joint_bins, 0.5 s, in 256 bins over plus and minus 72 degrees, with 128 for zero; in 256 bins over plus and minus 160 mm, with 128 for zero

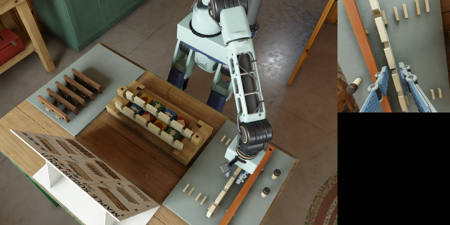R joints -35 54 13 72 -13 56 51, 478 420 53, 0 0 -100, 0 -100 0, 28. Torso joints 405. Base. Camera 935 483 999, -46 -34 -82, -61 79 1

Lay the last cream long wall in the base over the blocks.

128 128 128 128 128 128 128 12 128 128 128 128
